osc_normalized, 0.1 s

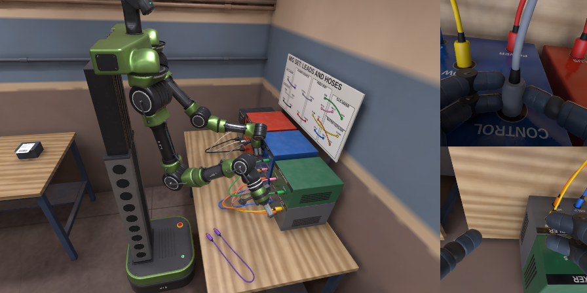R 496 -489 311, 36 7 -93, -18 98 0, 59, tips 0 -39 137, 12 38 138, -12 37 138. L 656 25 192, 13 0 -99, 0 100 0, 14, tips 0 16 128, 12 -16 130, -12 -16 130. Base. Camera 144 -1079 1061, 20 80 -56, 98 -21 4

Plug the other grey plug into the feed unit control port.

[0.000, 0.000, 0.000, 0.000, 0.000, 0.000, 0.06, 0.000, 0.000, 0.000, 0.000, 0.000, 0.000, 0.000, 0.000, 0.000, 0.000, 0.004, -0.002, 0.000, 0.000, 0.000, 0.73, 0.000, 0.012, 0.005, 0.000, -0.014, 0.003, 0.000, -0.014, 0.002, 0.000, 0.000, 0.000]
